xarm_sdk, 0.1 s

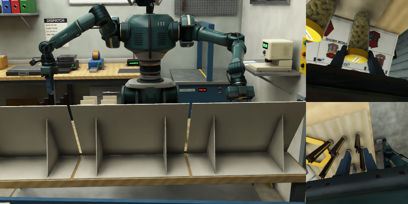R 357 -503 200, 1 0 -100, -100 1 -1, 32. L 678 380 155, 57 3 -82, -5 100 1, 50. Base. Camera 2002 -12 597, -96 1 -28, 2 100 -1
right.set_servo_cartesian([357.2, -503.2, 200.0, -179.4, -0.1, -90.5])
right.set_gripper_position(244)
left.set_servo_cartesian([677.5, 379.9, 154.8, 179.6, 34.8, -177.6])
left.set_gripper_position(388)
base.move(0.0, 0.0, 0.0)

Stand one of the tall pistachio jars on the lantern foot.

right.set_servo_cartesian([356.8, -503.4, 200.1, -179.4, 0.0, -90.5])
left.set_servo_cartesian([677.2, 378.6, 212.9, 179.7, 34.8, -177.6])
left.set_gripper_position(313)
base.move(-0.1, 0.2, 0.0)
